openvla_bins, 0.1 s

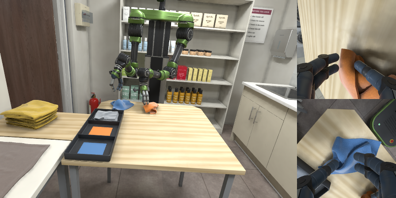R -244 -76 1338, -7 94 34, 61 -23 76, 27, tips 0 -23 145, 12 21 146, -12 22 147. L -21 34 1300, 13 91 -40, -16 42 89, 28, tips 0 23 145, 12 -22 147, -12 -21 147. Base. Camera 534, 8 -94 -34

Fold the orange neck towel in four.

128 128 128 128 128 128 56 128 128 128 128 128 128 128 128 128 128 129 128 128 128 128 36 128 127 128 128 129 128 128 129 128 128 128 128
